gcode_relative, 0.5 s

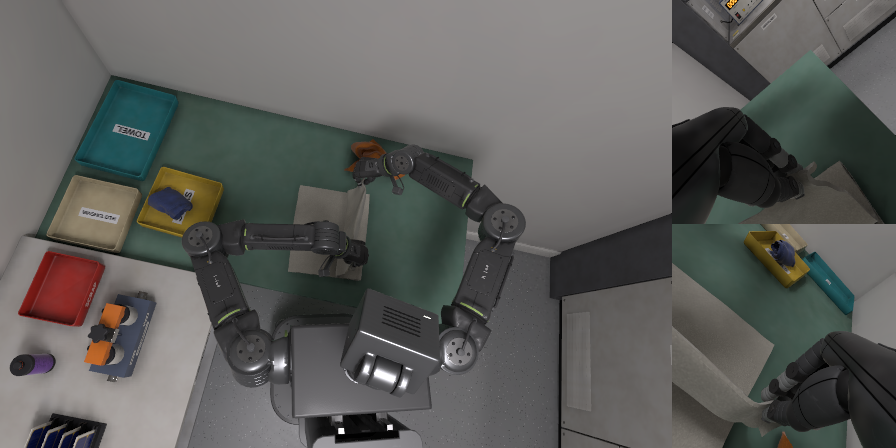R 567 -86 140, 1 0 -100, 22 98 0, 0, tips 14 30 106, 22 40 105, 7 42 108, -11 38 102, -24 40 92. L 316 -47 136, -1 0 -100, 12 99 0, 0, tips 12 -30 106, 20 -41 105, 5 -43 106, -11 -38 103, -23 -40 92. Base. Camera 95 131 1213, 30 -12 -95, -4 -99 11

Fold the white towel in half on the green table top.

T1 G91 G1 X-0.2 Y10.4 Z0.6 A0.1 B0.0 C0.0 S0.0
T2 G91 G1 X0.4 Y9.3 Z2.6 A0.1 B0.0 C0.0 S0.0
